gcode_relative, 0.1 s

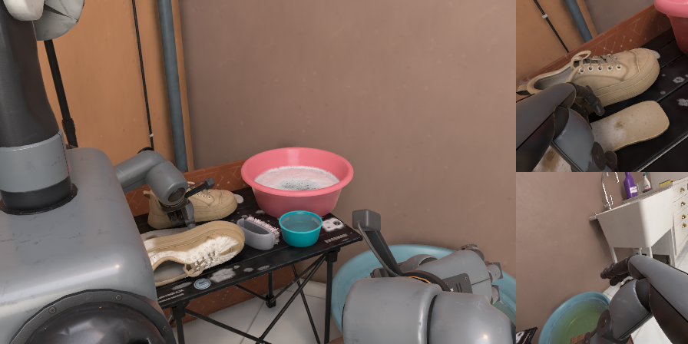R 465 -86 763, 32 78 -54, 94 -32 10, 96, tips 17 -13 122, 29 106 123, 6 107 125, -18 107 121. L 330 585 486, 23 -3 -97, -4 -100 2, 35, tips 17 -11 113, 27 -82 114, 6 -44 75, -13 -40 67. Camera 87 -448 1124, 35 84 -42, 92 -40 -3

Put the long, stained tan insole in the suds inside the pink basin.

T1 G91 G1 X0.0 Y0.1 Z0.0
T2 G91 G1 X-0.2 Y-0.4 Z-4.9 A0.0 B0.0 C0.0 S36.1
